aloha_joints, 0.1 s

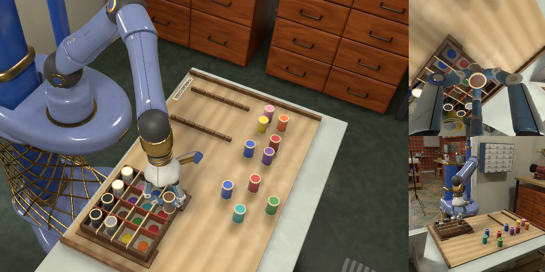R joints -18 37 -61 97 42 62 20, 521 -202 143, 16 -2 -99, 25 -97 6, 27, tips 0 -22 145, 19 11 145, -18 10 145. Torso joints 466. Base. Camera 849 -806 1172, -25 61 -75, 90 43 6
[-0.309, 0.639, -1.063, 1.684, 0.726, 1.074, 0.355, 0.19, 0.000, -0.022, 0.145, 0.019, 0.011, 0.145, -0.018, 0.010, 0.145, 0.466, 0.000, 0.000, 0.000]

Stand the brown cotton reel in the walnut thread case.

[-0.314, 0.529, -1.111, 1.845, 0.643, 1.027, 0.247, 0.09, 0.000, -0.002, 0.136, -0.006, -0.004, 0.130, 0.007, -0.004, 0.129, 0.466, 0.000, 0.000, 0.000]
